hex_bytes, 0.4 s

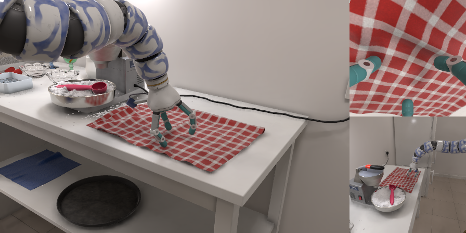R 11 373 836, 30 95 12, 59 -29 76, 80, tips 0 -48 146, 41 24 146, -42 24 147. Camera 406, 1 36 93, 100 -3 0

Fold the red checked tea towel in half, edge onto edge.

80D8136AE84E82380E1F18007088018DE88180172F881801
